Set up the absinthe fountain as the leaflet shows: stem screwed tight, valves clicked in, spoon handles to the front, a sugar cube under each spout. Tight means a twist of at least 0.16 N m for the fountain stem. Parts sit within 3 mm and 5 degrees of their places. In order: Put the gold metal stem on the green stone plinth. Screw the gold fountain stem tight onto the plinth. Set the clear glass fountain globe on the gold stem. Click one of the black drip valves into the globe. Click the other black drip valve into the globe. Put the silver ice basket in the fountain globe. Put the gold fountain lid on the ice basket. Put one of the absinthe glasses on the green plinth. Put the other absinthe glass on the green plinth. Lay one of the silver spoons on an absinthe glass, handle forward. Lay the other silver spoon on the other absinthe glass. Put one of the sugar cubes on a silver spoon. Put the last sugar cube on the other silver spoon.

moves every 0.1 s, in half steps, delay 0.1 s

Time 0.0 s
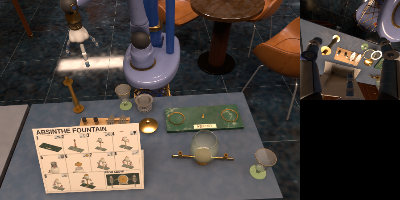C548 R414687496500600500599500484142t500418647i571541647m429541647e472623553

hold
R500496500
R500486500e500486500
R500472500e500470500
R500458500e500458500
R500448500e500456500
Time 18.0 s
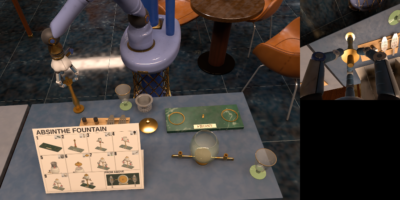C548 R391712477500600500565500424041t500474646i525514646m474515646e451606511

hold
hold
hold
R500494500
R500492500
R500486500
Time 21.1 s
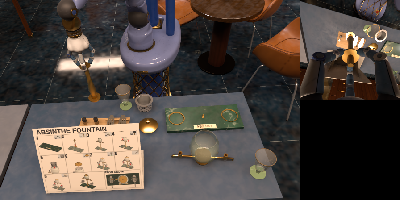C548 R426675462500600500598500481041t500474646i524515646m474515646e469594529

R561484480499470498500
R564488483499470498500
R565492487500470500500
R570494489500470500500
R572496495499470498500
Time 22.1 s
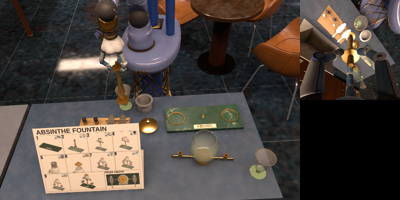C548 R463674456500600499593500537041t500474646i524515646m474515646e476592534

R574500494500470500500
R576500494500470500500
R578500493500470500500
R577500496499470498500
R575502498499470498500t500520491i469487483m533485482
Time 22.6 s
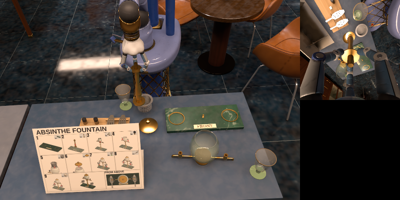C548 R483676454500600499579501561041t500474646i524515646m474515646e480592533

R571504499500470500500
R570506500502470499500m532486483
R568510503501470497500
R568512507499470498500
R568512509500470500500m533485482e521502493
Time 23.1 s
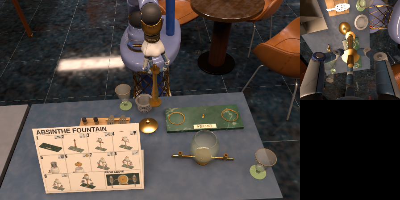C548 R502679454500600500559500581041t500474646i524515646m474516646e483593530

R570514508500470500500
R573516509499470498500
R570516513499470498500
R568514513500470500500
R569514511500470500500
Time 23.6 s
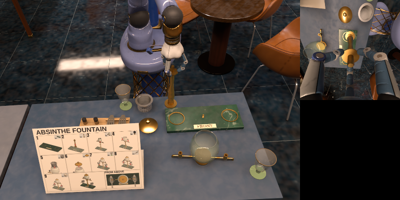C548 R521683457500600500534500594008t500486641i507508638m492508638e488594527

R569522511500470500500t500512495i488489493m512490493
R568522509499470498500t500507498i490492495m510493496
R556516509499476498500t500488508i512506510m488507510
R528508503t500493507i508505509m491506509
Rt500501505i506504507m494505507
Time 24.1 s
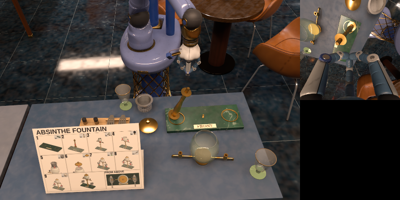C548 R536688459500600500513500599012t500485645i511507644m488506644e493597522

R498498501t500510501i500500502m500500502
Rt500511500i496498500m503498500
R500500500i496497500m504498500
Rt500503500i496497500m504498500
Ri495497500m504498500
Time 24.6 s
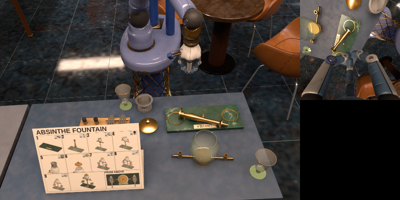C548 R536688459500600500513500599003t500495647i510506647m489506647e493597522

Rt500499500i497498500m502499500
Rt500486505i509505504m490506505
Rt500461508i530517507m469518507
Rt500441503i545526503m453527503
Rt500447497i548528497m452528496
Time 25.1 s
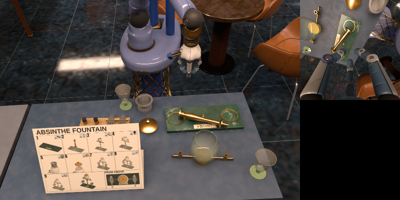C548 R536688459500600500513500599064t500459655i533519654m465520654e493597522

Rm468519495
Rt500479494i523513493m480512494
Rt500488496
Rt500494498
Rt500499499i501501499m499500499
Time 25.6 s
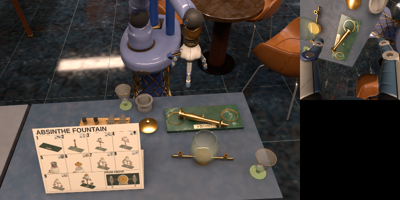C548 R536688459500600500513500599142t500419647i570540647m430541647e493597522

R500500500500504500500t500514499i495497499m505497499
R502502499500508500500i490494500m510494500
R503506497500514500500i490494500m509495500
R507508496500522500500t500505500i490494500m509495500
R509510495500528500500t500504500i490494500m509495499
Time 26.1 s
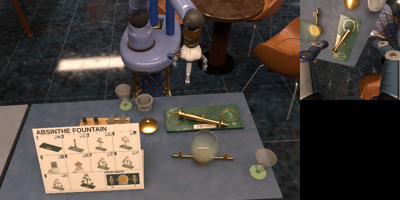C548 R537689458500600500524500597119t500434646i559534647m440534647e494597522

R510512492500534500500t500504500i490494500m509495499
R510512492500536500500t500505500i490494500m509495500
R510512492500536500500t500506500i490494500m511494500
R510512492500536500500t500507500i490494500m511494500
R510510492500538500500t500508500i490494500m510494500
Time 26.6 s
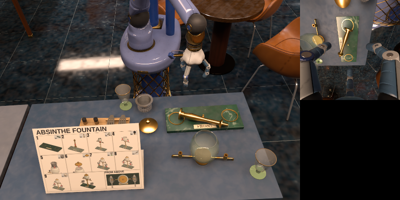C548 R539692456500600500554500584090t500442647i544525647m456526647e497599519

R510510492500538500500t500508500i489494500m510494500
R510512492500538500500t500508500i490495500m510494500
R510512492499536498500t500508500i495498500m504497500
R510510492499536498500t500511500i497498500m504497500
R510510492500536500500t500512500m503498500
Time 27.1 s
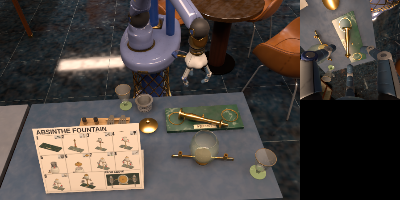C548 R542695454500600500579500561065t500456647i533519647m466519647e500601517

R509510491500538500500t500504499i492496498m508496498
R511512490500538500500t500501500i499500500m501500500
R512512492500536500500t500501500i499499500m501500500
R513510494500536500500t500509499i493496498m507496498
R511510494498536501500t500502500i502501500m499501500
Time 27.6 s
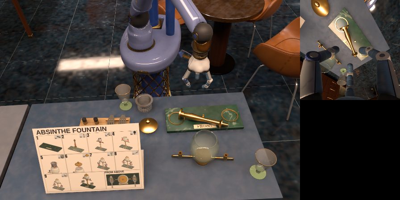C548 R545699452500600500595500530052t500464646i528516646m471517646e504604514

R508512493498538501500t500500501
R509512491500538500500t500498501
R510512492499536498500
R510514492499536498500
R510512492500536500500
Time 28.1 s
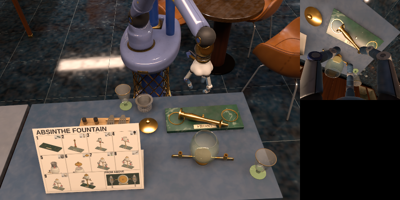C548 R548702450500600500600500496056t500464647i531518646m469518646e507606513

R509512491500538500500e522512497
R510516492500536500500
R509520495500536500500
R507524496500538500500
R507526496498538501500
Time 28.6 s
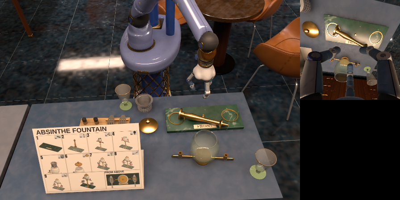C548 R550707448500600500593500462056t500464647i531518646m469518646e513610511

R507526496498536501500
R505528496500536500500
R505530496500536500500
R507530496500538500500
R507530496498538501500
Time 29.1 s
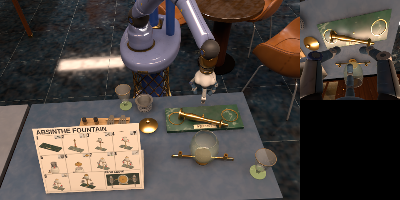C548 R552715447499600500574501433056t500464647i531518646m469518646e517614509

R505530496498536501500
R505530496500536500500
R504528494500538500500
R505528496500538500500
R505526496498536501500
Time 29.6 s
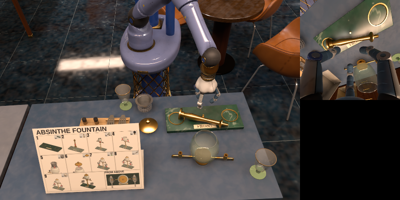C548 R554722446499600500550501413056t500464647i531518646m469518646e521617508

R505526496498536501500
R506528498500536500500
R508530497500536500500
R507530496497536499500
R507530496498538501500
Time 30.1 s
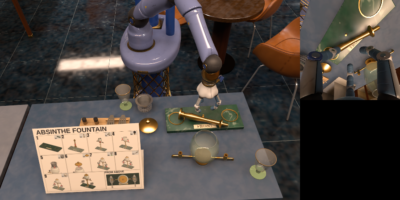C548 R556731445498600500514500401056t500464647i531518646m469518646e527624506

R507528496500538500500
R509528495500536500500e523526501
R507528496498536501500
R507526496498534501500
R505522496500528500500
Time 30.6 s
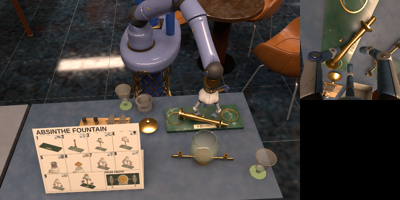C548 R558738444498600500481500402056t500464647i531518646m469518646e532630506

R501518497500522500500
R502512499499516498500
hold
R500502500500504500500
hold
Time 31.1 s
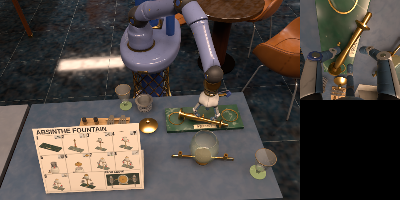C548 R558741444498600501468500405056t500464647i531518646m469518646e533633505

hold
R500504500
R500508500
R500512500
R500516500
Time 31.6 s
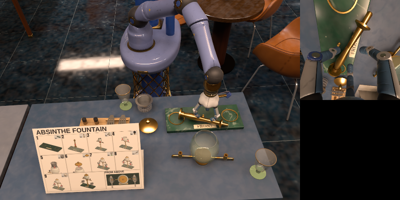C548 R558743444498600501468500405056t500464647i531518646m469518646e534634505

R500522500
R501526502498498501500
R501530502
R501530502
R500526500
